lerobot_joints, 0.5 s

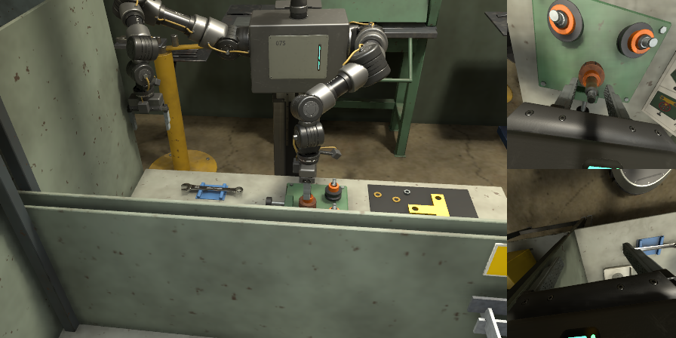R joints -14 120 4 121 -65 18 130, 363 -520 204, 0 0 -100, 0 100 0, 110. L joints 103 -4 -119 66 -67 24 68, 594 30 111, -1 0 -100, 100 -7 -1, 50. Torso joints 730. Camera 1691 -22 1019, -80 -8 -60, -7 100 -4
{"right_j1.pos": -14.2, "right_j2.pos": 119.7, "right_j3.pos": 3.8, "right_j4.pos": 120.8, "right_j5.pos": -64.5, "right_j6.pos": 18.4, "right_j7.pos": 129.8, "right_grip.pos": 100, "left_j1.pos": 102.6, "left_j2.pos": -4.4, "left_j3.pos": -119.2, "left_j4.pos": 66.4, "left_j5.pos": -66.9, "left_j6.pos": 23.6, "left_j7.pos": 68.3, "left_grip.pos": 45, "t1.pos": 729.7}

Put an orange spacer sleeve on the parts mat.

{"right_j1.pos": -14.3, "right_j2.pos": 119.8, "right_j3.pos": 3.9, "right_j4.pos": 120.9, "right_j5.pos": -64.5, "right_j6.pos": 18.4, "right_j7.pos": 129.9, "right_grip.pos": 100, "left_j1.pos": 99.6, "left_j2.pos": -4.2, "left_j3.pos": -119.9, "left_j4.pos": 65.9, "left_j5.pos": -65.3, "left_j6.pos": 21.0, "left_j7.pos": 68.2, "left_grip.pos": 45, "t1.pos": 729.7}
